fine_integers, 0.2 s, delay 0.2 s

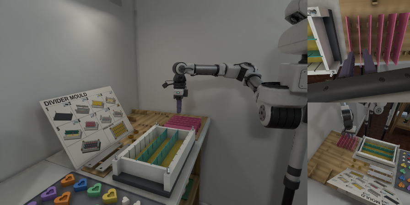R 655 -151 133, 0 0 -100, 17 -99 0, 20. Base. Camera 401 711 397, 42 -88 -24, -91 -42 -3
65522,-15099,13307,-31273,-2679,-76,2043,0,0,0

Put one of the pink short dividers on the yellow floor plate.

64757,-23347,12477,-31361,-484,26,2043,-1,-2,0
